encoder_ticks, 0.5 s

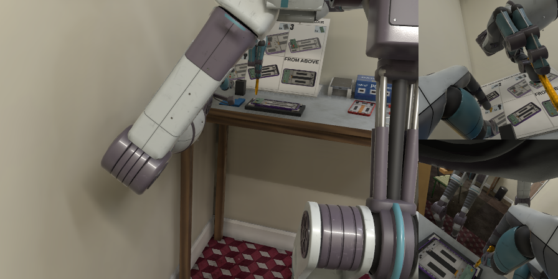R joints 108 -10 -95 57 -55 102 72, 591 262 940, -10 -7 -99, -99 4 10, 0, tips 22 50 153, 25 67 154, 9 56 79. L joints 10 34 3 111 21 11 26, 673 355 902, 88 -31 -36, -41 -10 -91, 12, tips 22 -35 154, 23 -82 155, 9 -54 92. Torso joints 462. Base. Camera -817 214 1254, 92 13 -37, 15 -99 3
3272,1938,968,2697,1420,3204,2870,0,22,50,153,25,67,154,9,56,79,2159,2430,2087,3308,2283,2174,2344,12,22,-35,154,23,-82,155,9,-54,92,462,0,0,2048

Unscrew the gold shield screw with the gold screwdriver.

3282,1879,937,2653,1372,3305,2703,0,25,66,147,28,50,147,9,56,79,2159,2431,2087,3308,2283,2174,2344,13,22,-35,154,23,-82,155,9,-54,93,462,0,0,2048
